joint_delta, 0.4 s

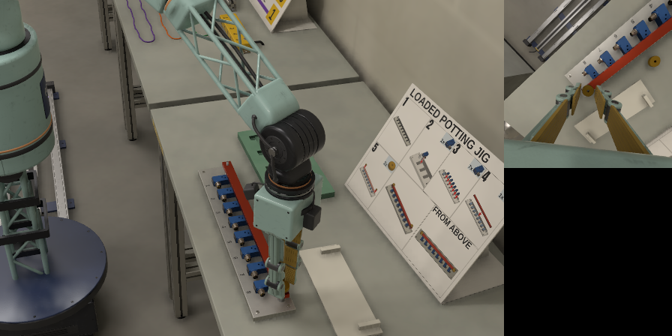R joints 60 65 59 0 56 168, 547 -882 920, 0 0 -100, 74 67 0, 37. Torso joints 227. Base. Camera 179 -1823 1957, 24 76 -60, 96 -29 2

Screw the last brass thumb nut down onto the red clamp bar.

R498486509500505452509 B500500500
